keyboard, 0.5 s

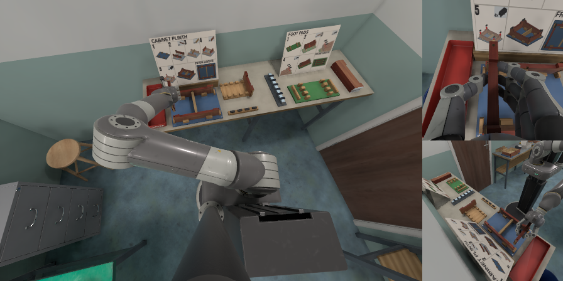R -260 734 627, -11 69 72, 98 -2 17, 12, tips 0 -19 175, 30 16 178, 0 16 178, -30 16 178. Base. Camera 903, 0 93 37, 100 0 0

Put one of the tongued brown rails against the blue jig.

> a9 f25 s2 x11
